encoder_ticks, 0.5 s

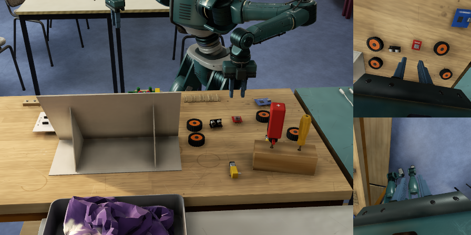R joints 85 53 -67 127 -80 107 -104, 342 -191 204, 0 0 -100, -1 -100 0, 30. L joints 76 126 -81 125 -85 83 -118, 187 514 132, 0 0 -100, -89 46 0, 30. Torso joints 405. Base. Camera 1021 1509 844, -43 -73 -54, -86 51 0
3020,2647,1285,3498,1136,3262,865,30,2914,3485,1126,3472,1086,2996,706,30,405,0,0,2048

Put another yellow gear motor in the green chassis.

3021,2647,1285,3497,1138,3263,865,30,2918,3465,1061,3291,1080,2957,492,30,404,0,0,2048
